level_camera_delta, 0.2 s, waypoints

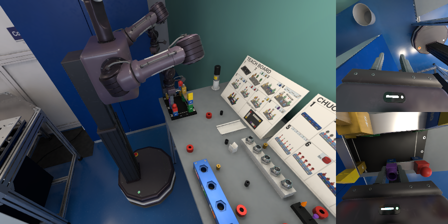R -49 637 827, 0 100 -1, 25 0 -97, 31. L -159 565 1327, -1 100 0, -22 0 -98, 46. Base. Camera 707, -7 66 75, 99 11 0

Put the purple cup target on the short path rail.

R500500500500500500515 L500500500 B500500500
